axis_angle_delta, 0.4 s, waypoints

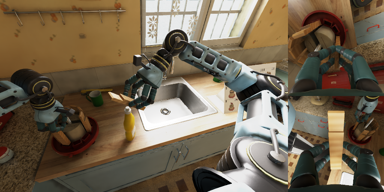R 383 -175 1248, 0 71 -70, 100 1 1, 25, tips 19 -21 130, 19 21 130, -19 20 130, -19 -21 130. L 556 89 1109, 14 13 -98, -77 63 -3, 0, tips 19 4 129, 19 -5 130, -19 -8 131, -19 12 131. Base. Head -34 40. Camera 125 -49 1506, 64 -43 -64, -56 -83 0

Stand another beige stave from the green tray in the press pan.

right position: 0.0 0.0 0.0; gripper: 1.0; thumb: 0.0 2.0 -0.7; index: 0.0 -3.4 -1.8; middle: 0.0 -3.4 -1.9; ring: 0.0 3.5 -1.9
left position: 0.0 0.0 -1.2; thumb: 0.0 -2.0 -1.3; index: 0.0 3.1 -2.3; middle: 0.0 3.3 -2.4; ring: 0.0 -3.4 -2.3
